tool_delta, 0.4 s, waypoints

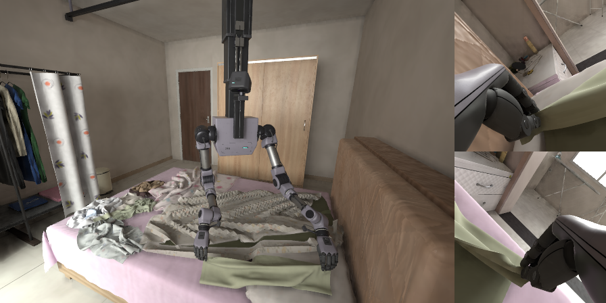R -111 809 835, 2 98 -19, -8 -18 -98, 0, tips 13 37 123, 21 49 125, 5 46 125, -11 47 122, -28 48 110. L 468 761 734, -4 95 -32, 11 33 94, 0, tips 15 -36 123, 21 -49 125, 5 -46 125, -11 -47 122, -28 -49 109. Base. Camera 1380, 0 25 97, 100 -1 0

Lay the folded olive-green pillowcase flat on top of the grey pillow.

R502462526498500500501t506530485i498480490m500491495r500500500l500500500 L498535517493500500500t503470486i498520490m500508495r500499500l500500501 B500500500
